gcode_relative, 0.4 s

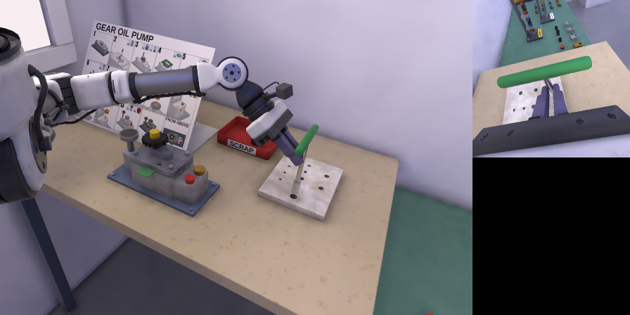R 694 -218 129, 1 -77 -64, -100 0 -1, 9. Base. Camera 124 -336 517, 74 34 -58, 46 -88 7

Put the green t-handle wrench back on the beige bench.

G91 G1 X-13.3 Y-7.4 Z11.9 A3.2 B-2.9 C-2.8 S0.2
